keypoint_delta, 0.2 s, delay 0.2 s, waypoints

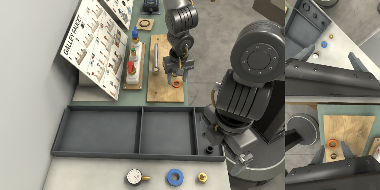R 93 717 638, 0 100 0, -98 0 -18, 52. L 147 522 241, 0 100 0, 43 0 -90, 110. Camera 761, -5 78 62, 100 7 0

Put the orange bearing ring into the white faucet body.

R499502501501500499501500500 L500500500502500500500500499
